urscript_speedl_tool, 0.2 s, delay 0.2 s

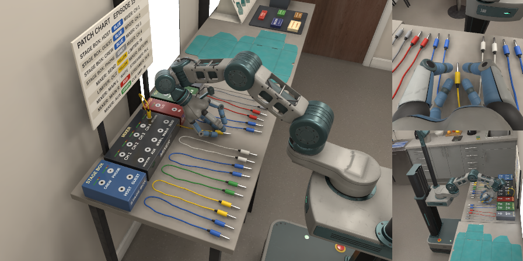R 96 875 950, 73 67 -13, -59 53 -61, 37, tips 0 -28 157, 28 0 158, 0 28 158, -27 0 158. Base. Camera 1758, 1 68 73, 100 -2 0

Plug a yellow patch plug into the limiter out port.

speedl(in_tool([-0.008, 0.009, 0.007, 0.00, 0.00, 0.00]), a=5)
rq_move(196)
set_thumb([0.000, 0.000, 0.000])
set_index([0.000, 0.000, 0.000])
set_middle([0.000, 0.000, 0.000])
set_ring([0.000, 0.000, 0.000])
set_base([0.000, 0.000, 0.00])
